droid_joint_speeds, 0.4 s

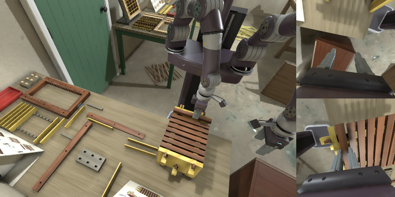R joints -43 24 39 88 -8 24 133, 362 79 197, 10 1 -99, 99 12 10, 20. L joints 25 30 15 100 0 35 73, 424 355 254, 0 0 -100, -99 -13 0, 60. Torso joints 830. Base. Camera 894 77 845, -58 -31 -75, -49 87 2

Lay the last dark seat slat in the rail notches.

[-0.01, 0.04, 0.04, -0.02, -0.11, -0.05, 0.12, 1.00, 0.00, 0.00, 0.00, 0.00, 0.00, 0.00, 0.00, 0.36, 0.000, 0.000, 0.000, 0.000]
